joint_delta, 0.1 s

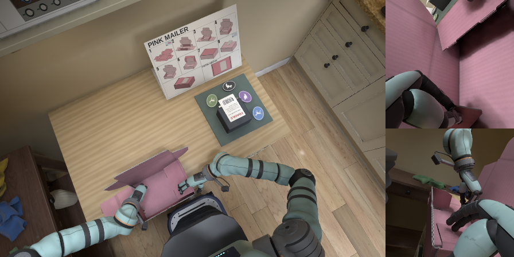R joints 18 44 -43 118 101 -58 -5, 277 -47 941, -33 42 -84, 40 87 28, 58, tips 13 4 105, 18 75 105, 4 74 105. L joints 85 55 -120 127 21 -52 96, 370 136 922, 17 14 -98, -65 76 0, 0, tips 12 -33 104, 14 -42 105, 5 -38 53. Torso joints 350. Base. Camera 262 -54 1940, 24 -12 -96, -45 -89 0

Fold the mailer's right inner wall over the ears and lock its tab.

R526499489490503477490499t500500500i500500500m499497500 L499499500498500502499500t507463476i508535474m500500500
